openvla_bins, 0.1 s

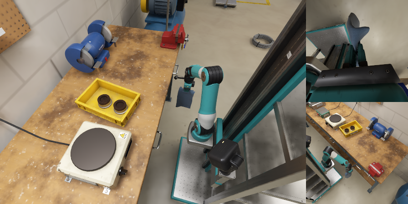R 268 -99 1295, 0 60 80, 26 -77 58, 9. Camera 1644, -1 -60 -80

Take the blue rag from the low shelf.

128 124 123 128 128 128 14
